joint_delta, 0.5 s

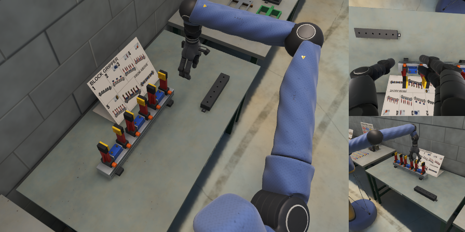R joints 131 56 -134 85 -84 24 7, 765 -611 344, -3 2 -100, -25 97 3, 60, tips 0 -42 176, 15 40 178, -15 40 178. Torso joints 730. Base. Camera 107 147 1379, 41 -40 -82, -70 -71 0

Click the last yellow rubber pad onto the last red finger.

done
